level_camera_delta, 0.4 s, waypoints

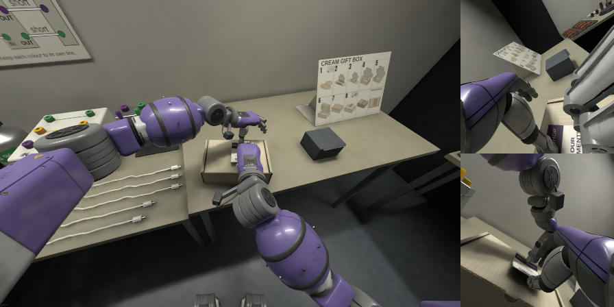R 42 402 320, 3 81 59, 1 -59 81, 25, tips 14 26 124, 21 66 125, 4 66 126, -13 67 121. L 88 413 433, 24 96 13, -84 27 -47, 90, tips 18 7 124, 21 -98 126, 4 -98 125, -13 -99 122. Base. Head 0 50. Camera 521, 0 76 65, 100 0 0

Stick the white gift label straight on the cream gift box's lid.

R500499491500500500499t501500500i500500500 L499510500501501498485t495494501i500501500m500500500r500500500 B500500500 E501500
